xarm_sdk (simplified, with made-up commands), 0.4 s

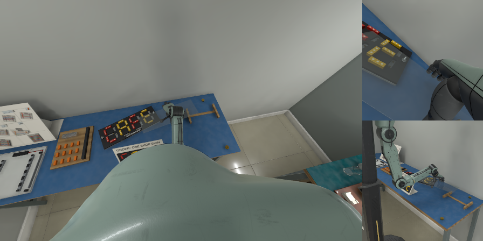R 622 -60 58, 5 1 -100, 99 15 5, 115, tips 20 -23 141, 27 143 136, 5 143 137, -16 143 135. Base. Camera 96 -18 862, 50 -14 -86, -26 -96 0
arm.set_servo_cartesian([622.1, -59.8, 58.2, 177.2, -0.4, 98.5])
arm.set_gripper_position(850)
arm.move_thumb(20.1, -23.2, 140.6)
arm.move_index(27.2, 143.4, 135.9)
arm.move_middle(5.0, 143.4, 137.1)
arm.move_ring(-16.4, 143.1, 134.5)
base.move(0.0, 0.0, 0.0)

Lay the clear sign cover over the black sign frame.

arm.set_servo_cartesian([628.1, 11.9, 59.5, 177.2, -0.7, 101.3])
arm.move_thumb(19.1, 4.7, 148.7)
arm.move_index(27.1, 126.2, 142.0)
arm.move_middle(5.2, 133.5, 140.2)
arm.move_ring(-16.1, 137.0, 137.0)
